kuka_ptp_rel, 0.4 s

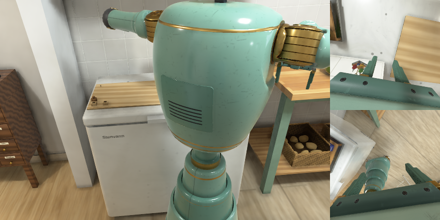R joints 76 54 -78 128 119 -116 112, 354 -210 199, 0 0 -100, 0 -100 0, 110. L joints 101 85 -120 122 101 -83 -81, 327 401 129, 1 0 -100, -58 81 -1, 44. Torso joints 417. Base. Camera -722 -341 673, 68 51 -52, 58 -81 -4

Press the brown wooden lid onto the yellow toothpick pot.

L: PTP_REL {A1 3.18, A2 21.45, A3 0.89, A4 -4.64, A5 2.38, A6 -5.05, A7 -12.42}
